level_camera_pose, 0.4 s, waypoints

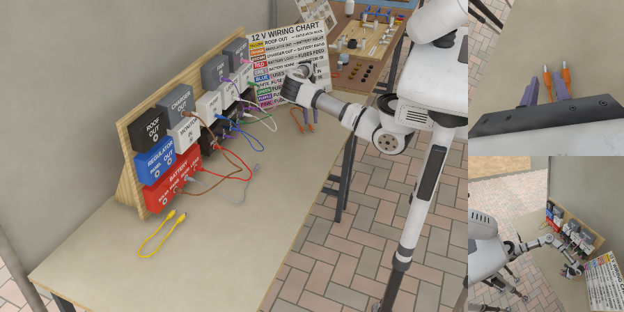R 288 1008 1537, 9 88 -47, -98 0 -18, 30. Base. Camera 1051, -3 61 79, 100 4 0
R572752634509588453402500482030 B500500500

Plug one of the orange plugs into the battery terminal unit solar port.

R572759634508588453401500484030
